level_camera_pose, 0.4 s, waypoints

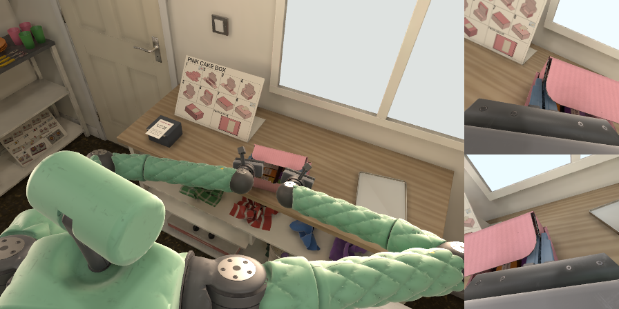R 262 1006 923, 39 33 86, 90 7 -44, 2. L 76 1007 993, 27 33 90, 96 -8 -26, 2. Base. Camera 1136, -1 71 71, 100 1 0
R566752481539533586590507456002 L519752498527533590596492474002 B500500500

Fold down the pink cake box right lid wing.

R565758478538511592592505462000 L518758496532511594595495469000
